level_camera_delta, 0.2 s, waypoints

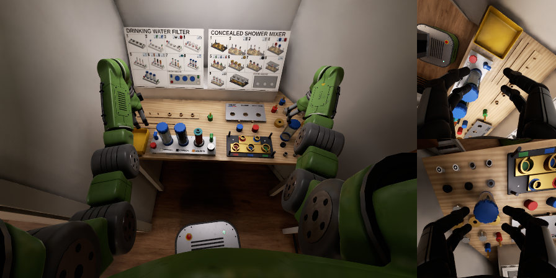R 434 678 511, 0 100 0, -99 0 13, 59, tips 19 -37 146, 18 37 146, -18 37 146, -18 -37 147. L -309 626 476, 0 100 0, -44 0 90, 58, tips 19 37 147, 18 -37 146, -18 -37 147, -18 36 146. Base. Camera 842, 0 86 51, 100 0 0

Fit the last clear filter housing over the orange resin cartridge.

R498499499500500500501t500500500i500501500m500499500r500500500 L499500500500500500501t500500500i500499500m500500500r500500500 B500500500
